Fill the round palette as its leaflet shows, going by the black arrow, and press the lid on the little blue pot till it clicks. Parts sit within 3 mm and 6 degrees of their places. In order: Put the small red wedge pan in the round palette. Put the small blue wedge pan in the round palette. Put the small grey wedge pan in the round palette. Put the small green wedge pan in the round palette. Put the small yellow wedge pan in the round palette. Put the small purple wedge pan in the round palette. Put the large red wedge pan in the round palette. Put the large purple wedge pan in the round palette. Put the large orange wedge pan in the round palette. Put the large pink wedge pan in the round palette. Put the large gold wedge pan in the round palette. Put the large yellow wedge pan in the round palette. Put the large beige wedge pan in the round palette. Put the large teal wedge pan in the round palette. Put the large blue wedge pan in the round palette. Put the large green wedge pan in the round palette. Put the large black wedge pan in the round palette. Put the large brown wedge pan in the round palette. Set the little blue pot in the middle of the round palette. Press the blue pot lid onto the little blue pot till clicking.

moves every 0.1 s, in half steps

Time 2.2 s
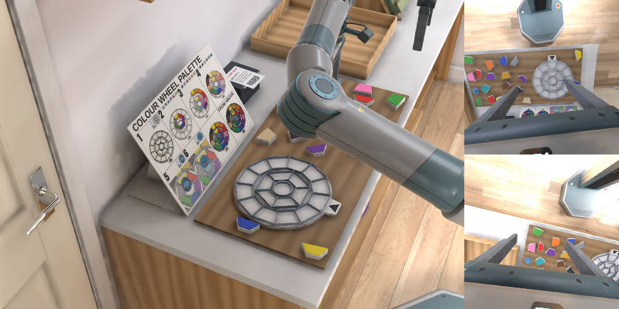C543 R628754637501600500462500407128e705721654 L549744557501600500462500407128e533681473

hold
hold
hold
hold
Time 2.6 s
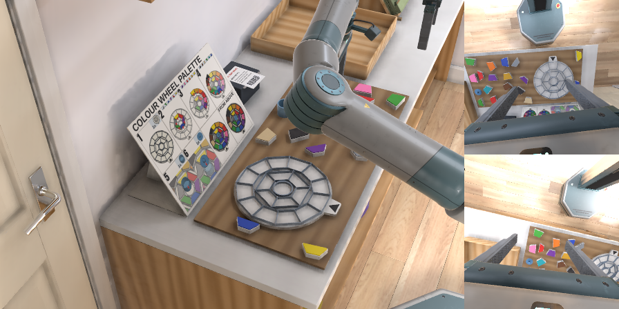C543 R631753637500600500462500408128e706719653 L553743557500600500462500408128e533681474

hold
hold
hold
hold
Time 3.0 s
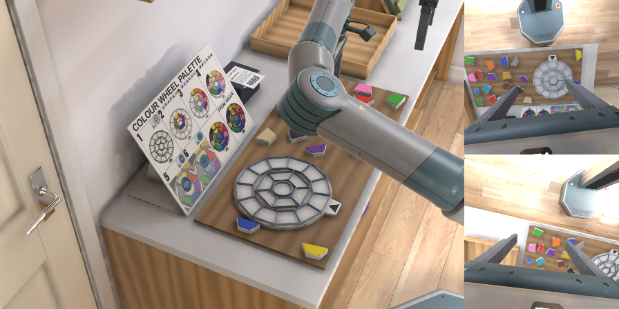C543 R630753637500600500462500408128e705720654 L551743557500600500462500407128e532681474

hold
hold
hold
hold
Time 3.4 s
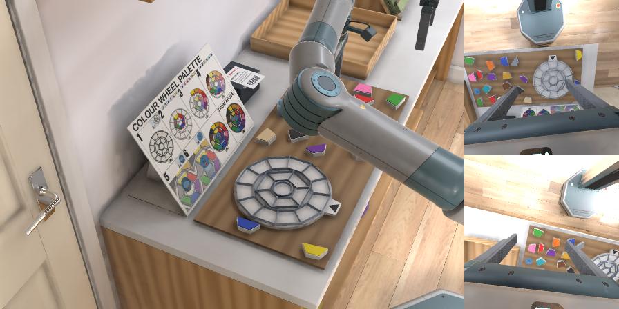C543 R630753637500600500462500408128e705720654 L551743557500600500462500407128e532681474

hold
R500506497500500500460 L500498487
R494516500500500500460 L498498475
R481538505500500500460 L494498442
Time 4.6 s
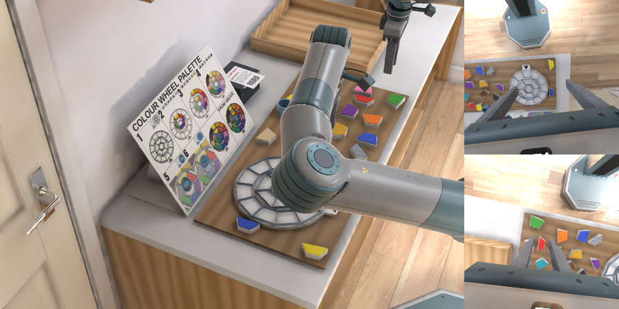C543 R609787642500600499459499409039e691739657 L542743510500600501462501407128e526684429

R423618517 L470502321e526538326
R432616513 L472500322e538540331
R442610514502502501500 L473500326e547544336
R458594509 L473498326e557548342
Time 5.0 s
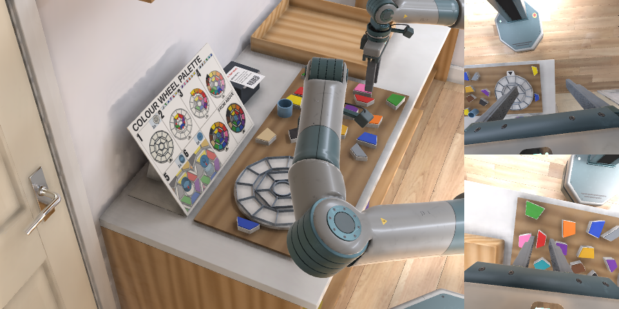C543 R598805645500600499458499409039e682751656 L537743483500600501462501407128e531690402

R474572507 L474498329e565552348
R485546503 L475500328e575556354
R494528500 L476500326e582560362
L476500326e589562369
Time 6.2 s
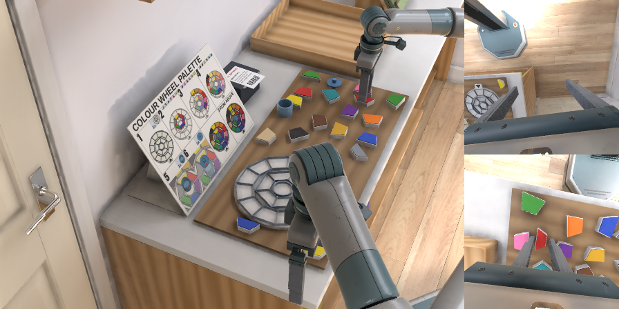C543 R595813646500600499458499409039e680756654 L528743426500600500462500407128e561711356

hold
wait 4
R504496498 L503496500
hold
hold
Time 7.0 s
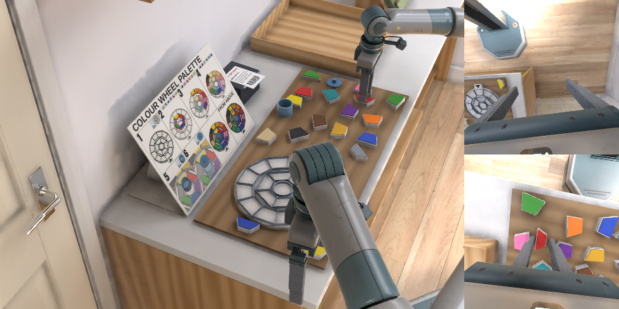C543 R596813646500600499458499409039e680756654 L528743426500600500462500407128e561711356

R501498498
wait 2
R499510502
R496522505
R496528505
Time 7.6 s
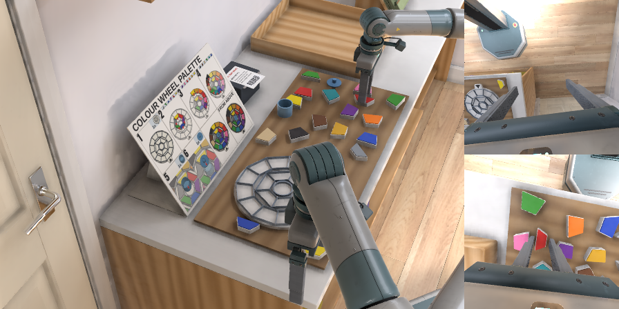C543 R595815646500600499458499409039e679757654 L528743426500600500462500407128e561711356

R497526503
R500518500
R503510500502500501480
hold
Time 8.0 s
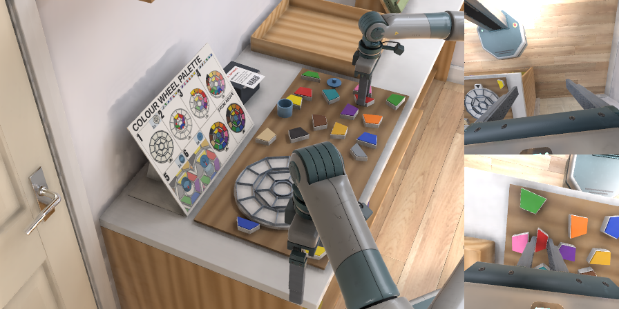C543 R595818646500600499458499409029e679758654 L528743426500600500462500407128e561711356

R503500500
hold
R501498498
R501486498
R500470497
R494452492
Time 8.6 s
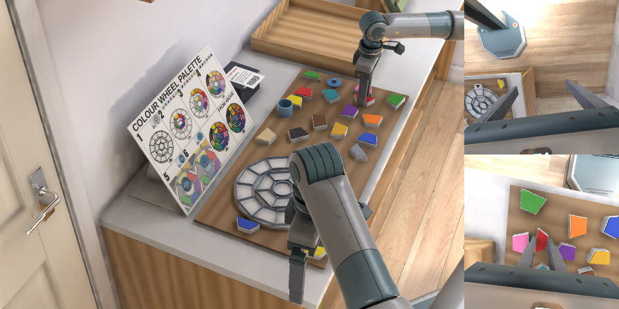C543 R595817646500600500458500409029e679757654 L528743426500600500462500407128e561711356

R484440479500498500500
R463444454500492500500e442498504
R441454427500488500500e412498502
R419468398500484500500e387490501
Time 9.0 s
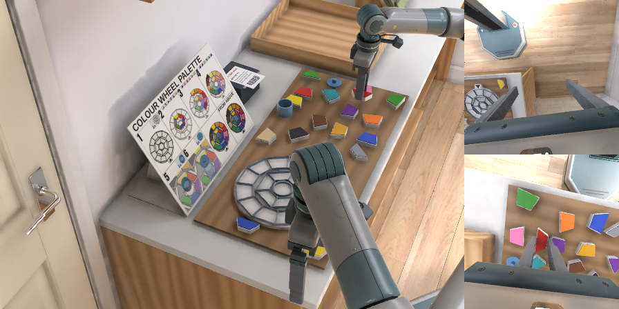C543 R590808641500600500461500408029e673757655 L528743426500600500462500407128e561711356

R403478376498480499500e363488495
R394486364500478500500e351486487
R390490361500478500500e342486477
R390492363500478500500e341480468
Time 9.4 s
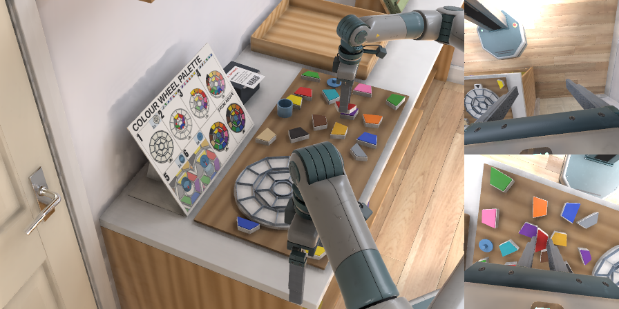C543 R574806621500600500471500404029e651755653 L528743426500600500462500407128e561711356

R390494366499476502500e343484457
R389494368499476502500e342472448
R389496365499476502500e344476437
R389494362499478502500
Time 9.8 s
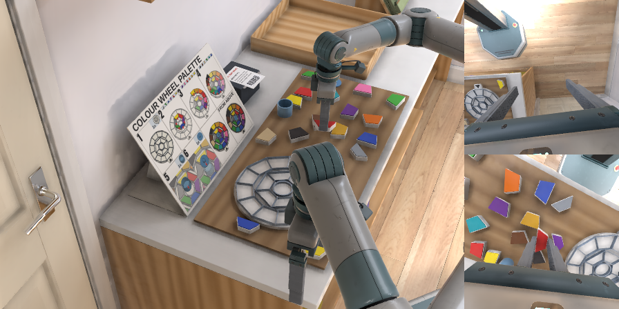C543 R556806600501600500483500401029e626751646 L528743426500600500462500407128e561711356

R390496361499478502500
R390500363500478503500
R389502368500478503500
R397506377500478503500
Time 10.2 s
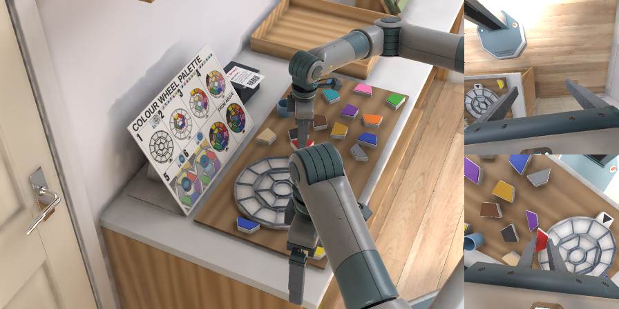C543 R539806579501600500495500400029e603751632 L528743425500600500462500407128e561711356

R409508390500480503500 L504498501
R434516416
R457522443500490503500
R477522468
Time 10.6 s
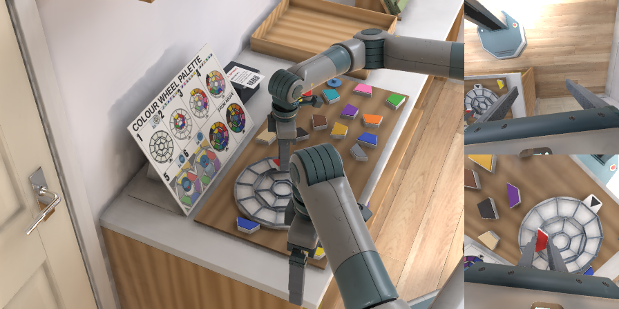C543 R526808564501600501504500400029e590751619 L528743425500600500462500407128e561711356

R490518484
hold
R501506498
hold
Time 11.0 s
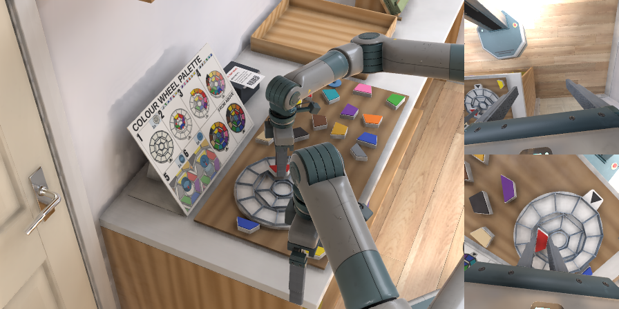C543 R525810562500600500505500400029e589752617 L528743425500600500462500407128e561711356

hold
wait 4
R503496503
hold
hold
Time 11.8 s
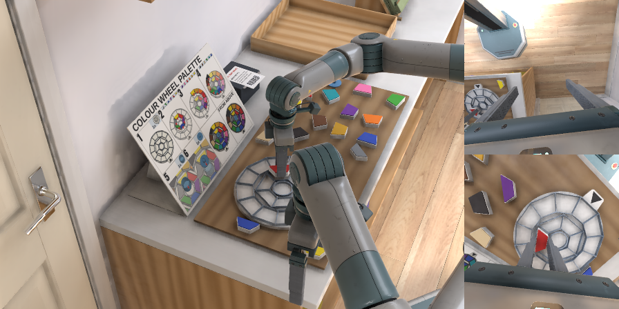C543 R525811562500600500505500400029e589752617 L528743425500600500462500407128e561711356

hold
hold
R502506501
R501514498
R501524498
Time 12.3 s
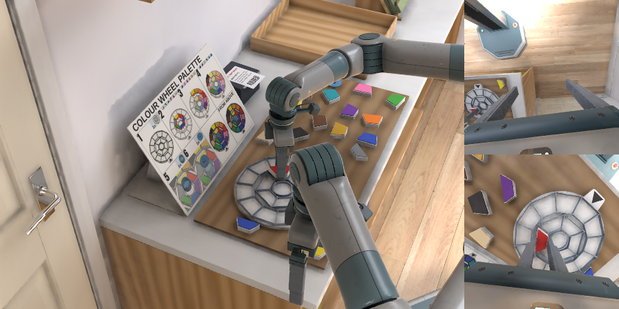C543 R525812562500600500505500400029e589753617 L528743425500600500462500407128e561711356

R503526500
R503520500
hold
hold
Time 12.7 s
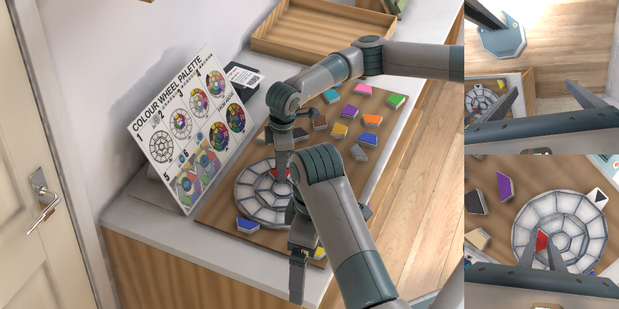C543 R525815562500600500505500400029e590754616 L528743425500600500462500407128e561711356

hold
R503502503500500500514
R503502503500500500507
hold
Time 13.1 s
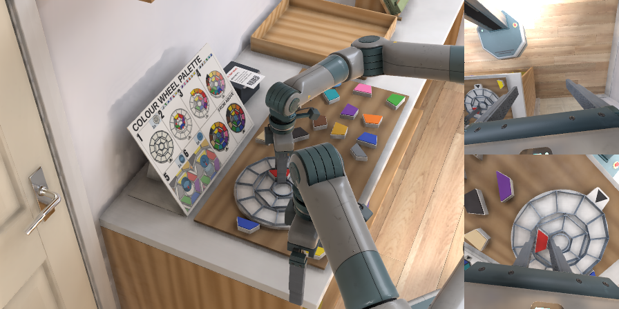C543 R525815562500600500505500400038e590755616 L528743425500600500462500407128e561711356

R503498500
R503490500
R502476501
R497464497
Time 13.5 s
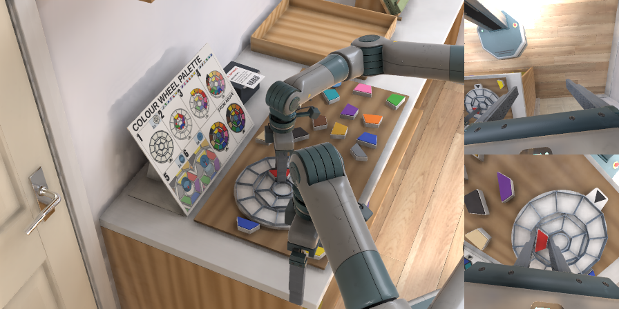C543 R525814562500600500505500400036e590754616 L528743425500600500462500407128e561711356

R493458489500504500500
R483460470500510500500
R468470445500518500500
R453484416500528500509e443498416
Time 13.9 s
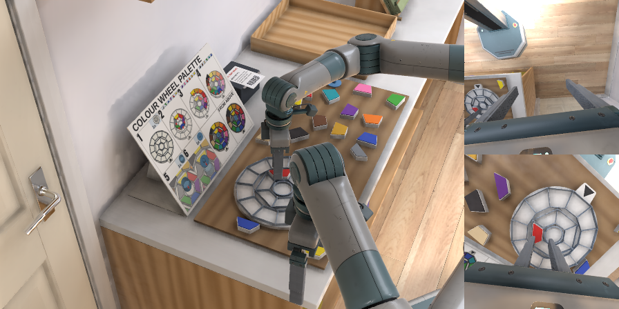C543 R521808556500600500499500400036e586751613 L528743425500600500462500407128e561711356

R439494389500538500500e433506387
R431498371500544500500
R425500359500548500500
R425502359500548503500
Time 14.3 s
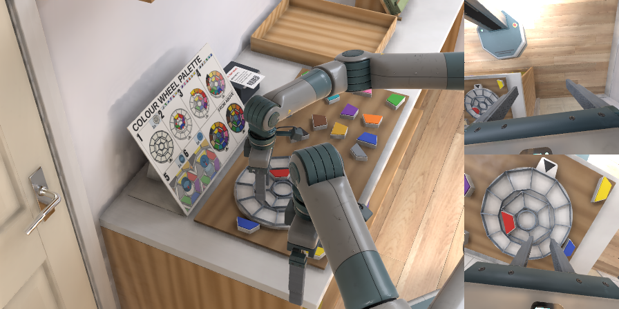C543 R512808540501600500479500402045e575751595 L528743425500600500462500407128e561711356

R430506368500544503500
R442514391500536503500
R459520424500526503500
R476522454500516503500
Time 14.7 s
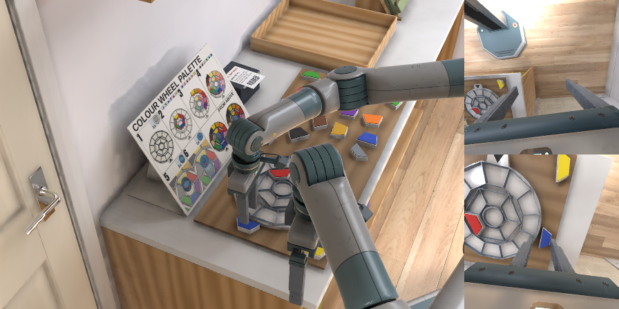C543 R501811520501600500458501409045e568749574 L528743425500600500462500407128e561711356

R490520478
R496514492
hold
hold
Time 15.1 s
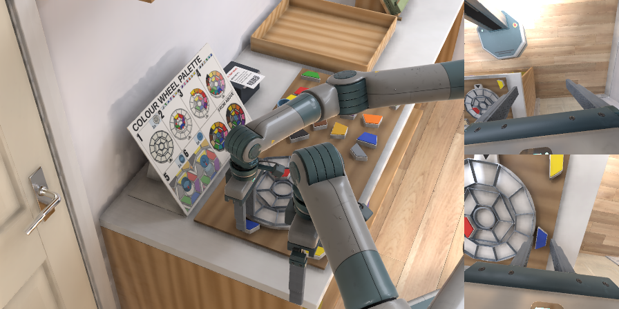C543 R500813518501600500456501410045e568750570 L528743425500600500462500407128e561710356

hold
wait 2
R503506503
R503514503
R503518503
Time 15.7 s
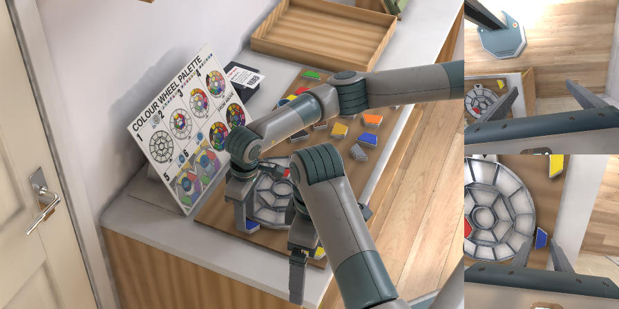C543 R500814518500600500456500410045e568750570 L528743425500600500462500407128e561711356

R502518501
hold
R503510500499500502475
hold
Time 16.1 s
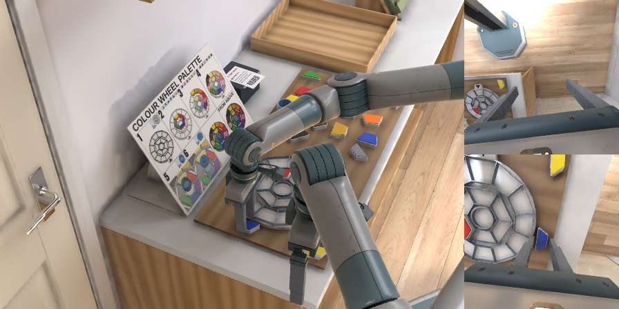C543 R500815519500600501456501410041e568751570 L528743425500600500462500407128e561710356

hold
hold
R503504500
R503492500
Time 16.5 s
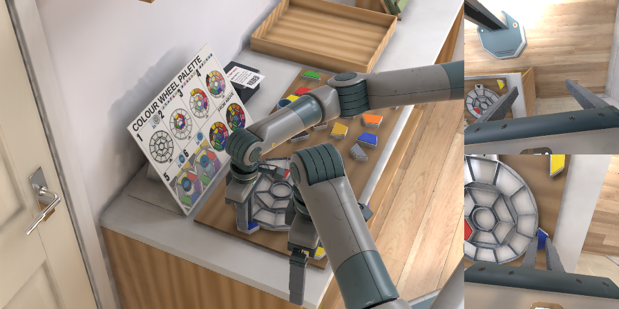C543 R500816518500600500456500410019e568751570 L528743425500600500462500407128e561711356

R502476501
R506458505500508500500
R515444513500518500500e498484514
R536444525500540500500e508496540
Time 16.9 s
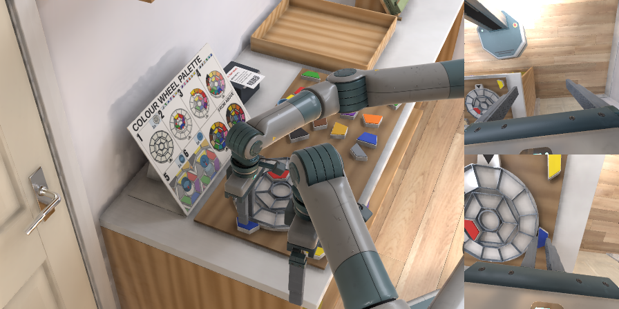C543 R501810519500600500451500413020e568749572 L528743425500600500462500407128e561711356

R554454538500562500500e515512557
R573468550500586500500e525522579
R585480558500602500500e530502598
R593490563498614499500e535494608
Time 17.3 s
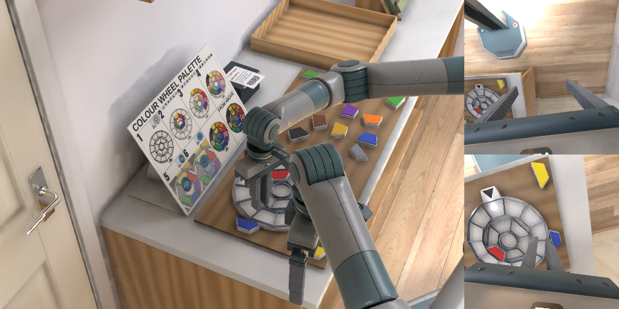C543 R511805527499600500418499442020e571751583 L528743425500600500462500407128e561711356

R598494567498618499500e538476613
R601498569500622497500e545486608
R600498568500620497500e547486602
R595504564498612496500e548490592
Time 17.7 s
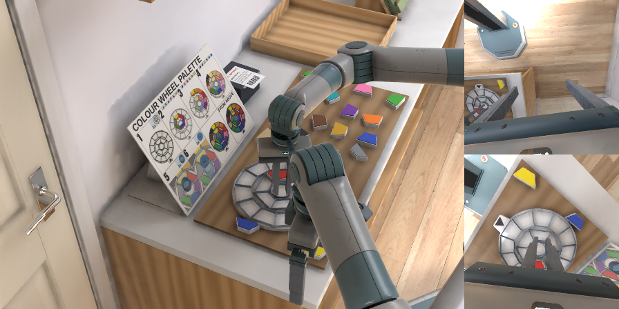C543 R526805537499600500400499503020e578749601 L528743425500600500462500407128e561711356

R586508556498600496500
R565514544500576497500
R546522529500552497500
R528522516
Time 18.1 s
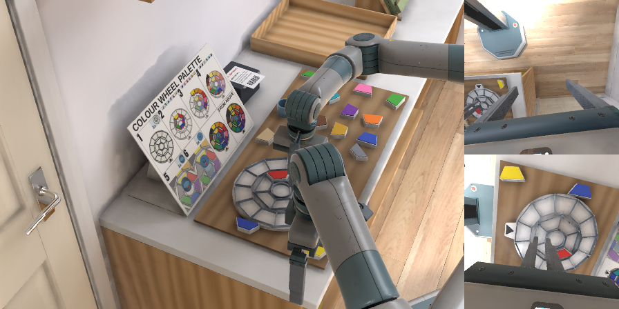C543 R535807543500600500409500542020e584749612 L528743425500600500462500407128e561711356

R515520507500514500500
R507512504500506500500
hold
hold
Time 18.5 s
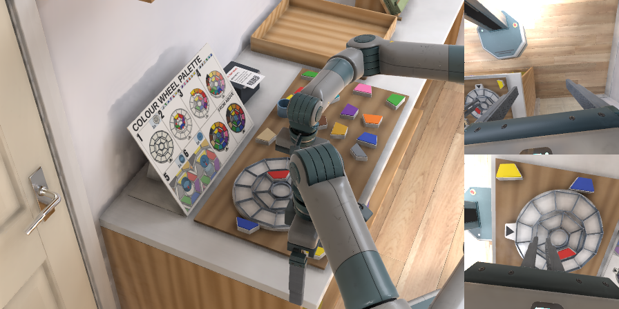C543 R537810544500600500411500546020e586751613 L528743425500600500462500407128e561711356

R502498501
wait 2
R503482500500500500540
R503466500500500500540
R503444500500500500540e492460504
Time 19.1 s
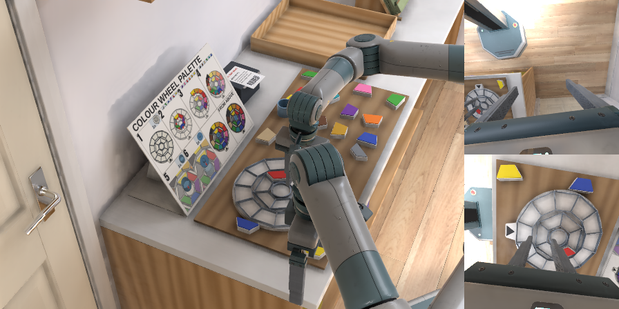C543 R536808544500600500411500546060e585750613 L528743425500600500462500407128e561711356

R503432500500500500515e488434505
R504436501e491434508
R504448501
R503468500
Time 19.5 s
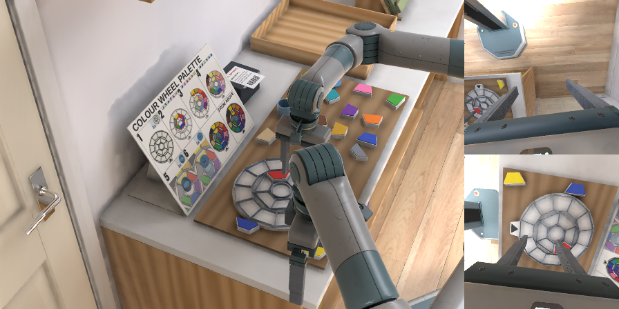C543 R537799544500600500411500546075e584741614 L528743425500600500462500407128e561711356

R503482500
hold
hold
hold
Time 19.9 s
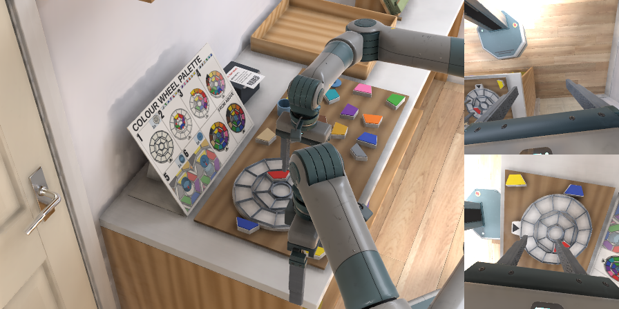C543 R537797544500600500411500546075e584740614 L528743425500600500462500407128e561711356

hold
R497498497500494500462
R488502493500484500500
R469506481499462502500
R448514469499440502500
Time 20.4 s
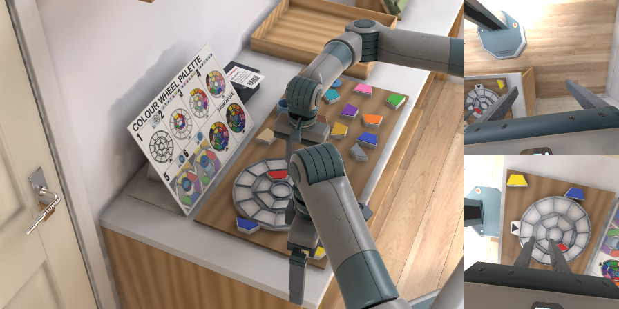C543 R535797543500600500408500539037e583739612 L528743425500600500462500407128e561711356

R425518455499416502500
R410522445500398500500
R402522439502386501500
R399522436500382503500
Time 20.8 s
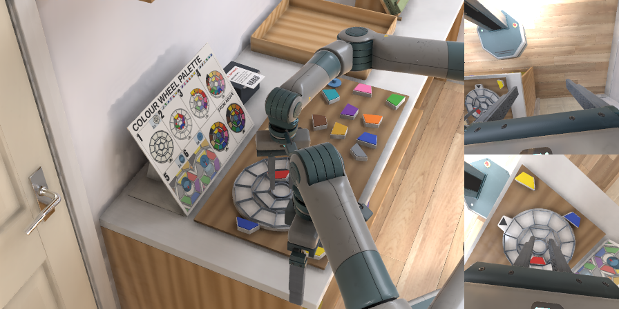C543 R522800535501600500400501490037e575739600 L528743425500600500462500407128e561711356

R398520438500380503500
R397520439499380502500
R403530445500386503500
R413540451500398503500
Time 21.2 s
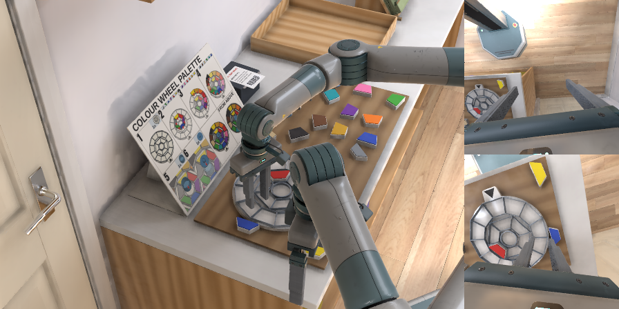C543 R506804525502600500426501433037e568737582 L528743425500600500462500407128e561711356

R434544463499422504500
R455542476499448504500
R476534488500470503500
R488522495500486503500
